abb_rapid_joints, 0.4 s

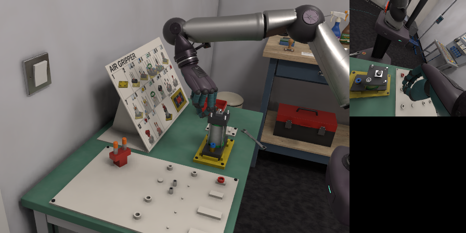R joints 23 49 47 61 -7 108 -133, 532 37 169, 1 0 -100, -88 47 0, 0, tips 15 39 124, 24 55 125, 6 54 125, -10 43 56, -22 42 51. Torso joints 634. Base. Camera 344 881 588, 27 -85 -46, -94 -33 6
MoveAbsJ [23.2,49.0,46.9,60.7,-7.2,108.3,-132.8], vmax, fine, tool0;
g_MoveTo 0.0;
Set_thumb [14.8,39.4,123.5];
Set_index [24.1,54.7,125.2];
Set_middle [5.7,53.6,125.0];
Set_ring [-9.8,42.7,55.8];
Set_little [-22.0,41.9,50.8];
Set_torso [633.6];
Set_base [0.0,0.0,0.0];

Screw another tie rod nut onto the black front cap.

MoveAbsJ [30.3,46.2,46.5,63.2,-7.1,110.4,-136.4], vmax, fine, tool0;
g_MoveTo 0.4;
Set_thumb [15.7,49.1,120.8];
Set_index [22.6,49.1,123.2];
Set_middle [5.8,48.5,123.0];
Set_ring [-9.9,42.4,55.9];
Set_little [-21.4,41.1,51.3];
